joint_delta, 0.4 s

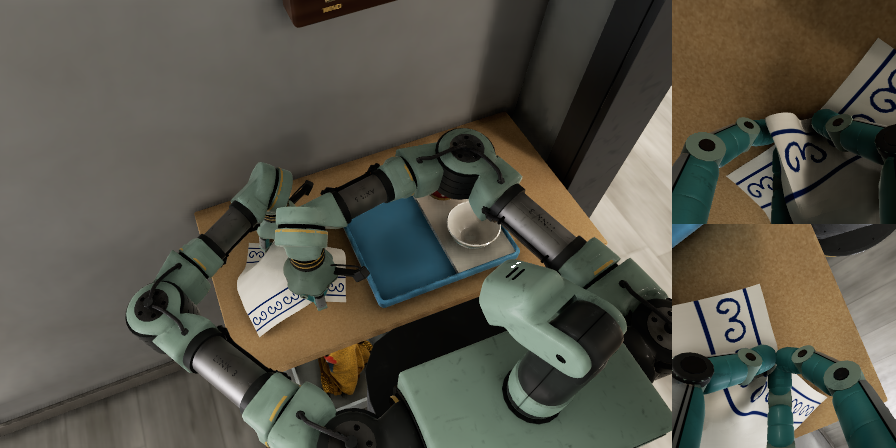R joints 97 -13 -90 87 -116 107 125, 365 177 80, -3 0 -100, -50 87 2, 0, tips 0 -15 144, 4 -2 145, -4 -1 145. L joints 82 38 -82 98 -138 107 -98, 554 194 17, 16 -1 -99, -54 -84 -8, 23, tips 0 32 146, 12 -7 147, -11 -7 147. Torso joints 254. Base. Camera -74 246 1006, 53 -15 -84, -34 -94 -5

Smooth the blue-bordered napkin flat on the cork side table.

R500499500498500500499537t500523485i464484465m535483466 L497503493507493500502477t500494500i492504500m507504500 B500500500
